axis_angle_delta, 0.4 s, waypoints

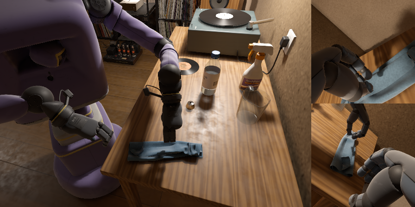R 496 80 99, 5 11 -99, 71 69 11, 35, tips 17 15 105, 26 66 107, 7 66 107. L 575 285 64, 9 -3 -100, -90 43 -9, 4, tips 17 -31 106, 26 -50 106, 7 -50 106. Camera 883 89 566, -65 33 -69, 48 87 -4

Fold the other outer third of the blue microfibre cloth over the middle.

right position: -0.9 -1.1 0.2; rotation: -0.26 -0.94 0.21 2.9; gripper: 3.5; thumb: 0.0 0.0 0.0; index: 0.0 0.0 0.0; middle: 0.0 0.0 0.0
left position: -1.0 -0.6 0.0; rotation: -0.39 -0.32 -0.86 6.8; gripper: 0.5; thumb: 0.0 0.1 0.0; index: 0.0 0.0 0.0; middle: 0.0 0.0 0.0
